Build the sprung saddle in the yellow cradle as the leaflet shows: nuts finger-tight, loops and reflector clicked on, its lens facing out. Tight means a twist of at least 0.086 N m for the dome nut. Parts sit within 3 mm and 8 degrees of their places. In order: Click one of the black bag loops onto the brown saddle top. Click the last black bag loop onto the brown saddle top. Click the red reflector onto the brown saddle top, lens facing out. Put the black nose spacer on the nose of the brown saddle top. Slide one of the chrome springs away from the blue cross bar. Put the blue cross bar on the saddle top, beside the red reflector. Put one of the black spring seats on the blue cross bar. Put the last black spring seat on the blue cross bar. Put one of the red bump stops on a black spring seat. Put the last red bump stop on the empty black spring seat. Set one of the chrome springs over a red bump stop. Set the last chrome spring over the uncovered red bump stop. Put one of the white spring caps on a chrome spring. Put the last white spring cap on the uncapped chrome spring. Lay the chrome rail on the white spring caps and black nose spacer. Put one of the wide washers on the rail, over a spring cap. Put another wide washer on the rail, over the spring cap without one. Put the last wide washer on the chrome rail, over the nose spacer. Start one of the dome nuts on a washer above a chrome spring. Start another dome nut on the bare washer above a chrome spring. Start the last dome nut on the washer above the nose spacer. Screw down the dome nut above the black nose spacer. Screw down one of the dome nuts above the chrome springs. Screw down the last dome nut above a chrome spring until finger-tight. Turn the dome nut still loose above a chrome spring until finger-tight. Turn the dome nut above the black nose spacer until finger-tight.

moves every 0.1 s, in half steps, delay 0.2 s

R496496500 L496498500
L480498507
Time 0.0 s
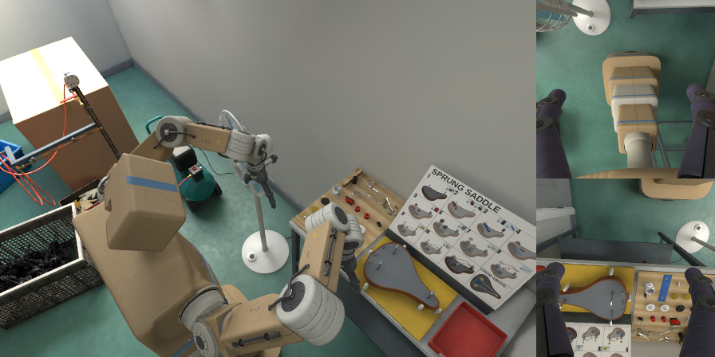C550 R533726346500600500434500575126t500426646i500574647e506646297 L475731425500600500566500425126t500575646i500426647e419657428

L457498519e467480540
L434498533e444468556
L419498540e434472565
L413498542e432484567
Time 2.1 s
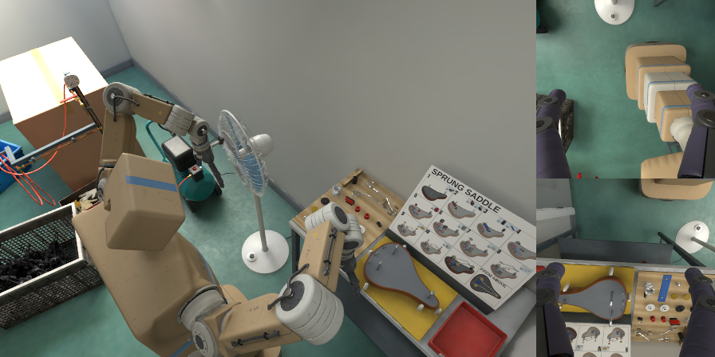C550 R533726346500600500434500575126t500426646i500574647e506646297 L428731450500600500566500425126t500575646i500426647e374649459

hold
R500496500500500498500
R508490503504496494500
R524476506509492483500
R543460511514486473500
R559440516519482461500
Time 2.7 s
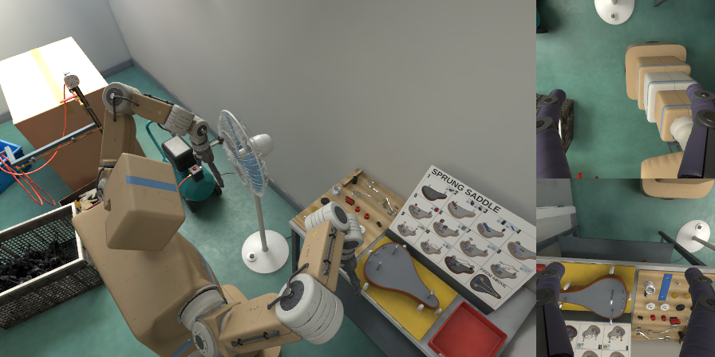C550 R533726346501600500434500575126t500426646i500574647e506646297 L427731450500600500566500425126t500575646i500426647e374649459

R575418515520480448500e483492463
R591388510522480436500e479492457
R600358499517482425500e473490454
R601324483514486413500e466488450
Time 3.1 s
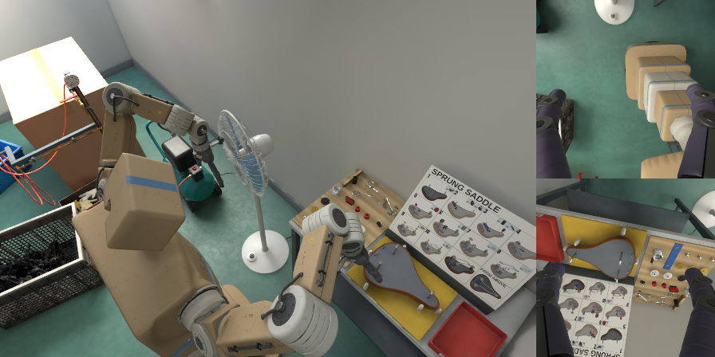C550 R547713350528595515426511566126t500426646i500574647e502644290 L427731450500600500566500425126t500575646i500426647e374649459

R595288459509492403500e460490443
R576258433505500395500e458496439
R547238402498512392500e456502437
R515230369496526392500e456506439
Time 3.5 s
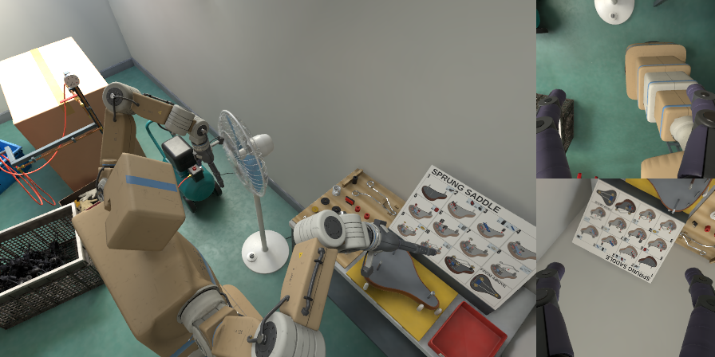C550 R570677347573562529436547561126t500426646i500574647e495642279 L428731450500600500566500425126t500575646i500426647e374649459

R484236335495542394500e458512441
R459268312491558404500e464514450
R447322311488570419500e476510466
R441364318485582431500e483506479
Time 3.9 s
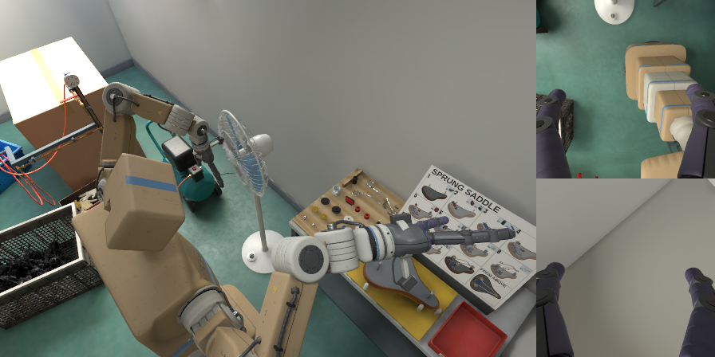C550 R576621320599495513496577564126t500425646i500574647e485643265 L427731450500600500566500425126t500575646i500426647e374649459

R437406340484586445500e491502493
R432436362483588455500e496496504
R434460392481588461500e503490514
R445482434476586468500e514486527
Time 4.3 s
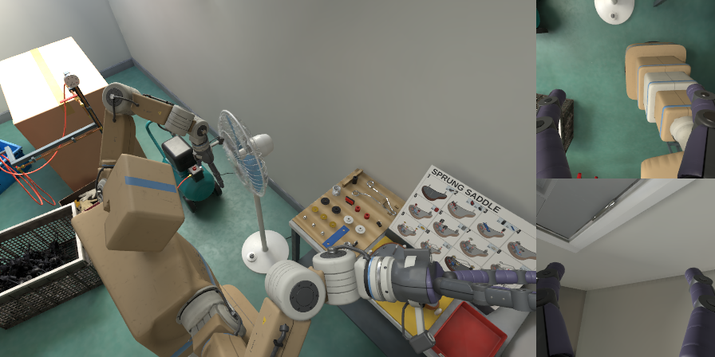C550 R564590281579448467561569538126t500425646i500574647e481645259 L428731450500600500566500425126t500575646i500426647e374649459

R460498471468582474500e525484538
R468508502464574476500e529482546
R471510522462564479500e527486546
R472510530464554478500e525488540
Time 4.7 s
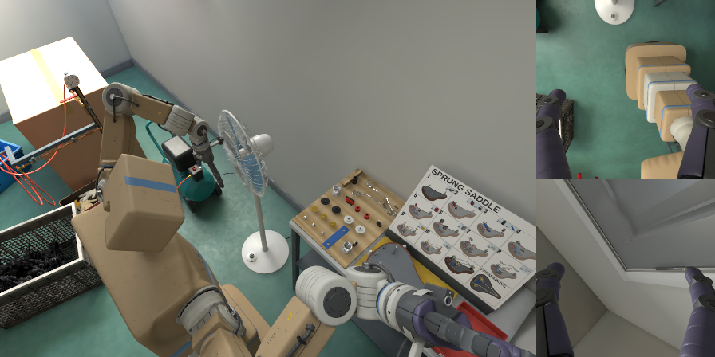C550 R553585265541428444582556489126t500425646i500574647e482643263 L427731450500600500566500425126t500575646i500426647e374649459

R472508530471544480500e522492535
R474508528475534484500
R481508521481522489500
R487502513489512493500
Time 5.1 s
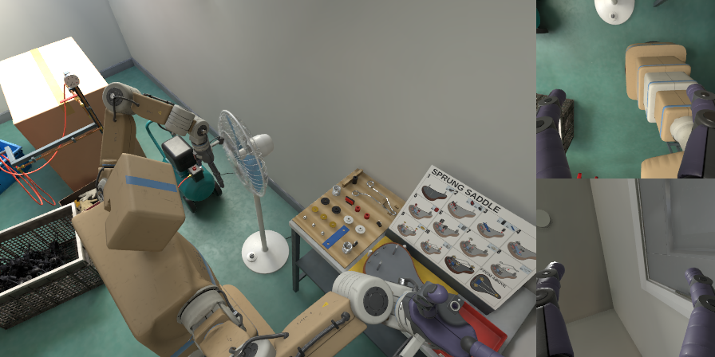C550 R547587270507411455574535442126t500425646i500574647e486640271 L428731450500600500566500425126t500575646i500426647e374649459

R492498507
hold
hold
hold
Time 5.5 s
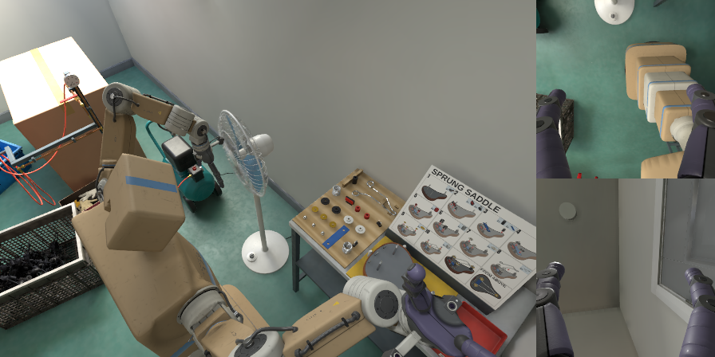C550 R544588274494406466566522428126t500425646i500574647e487640273 L428731450500600500566500425126t500575646i500426647e374649459

hold
hold
R492494501
R490494501
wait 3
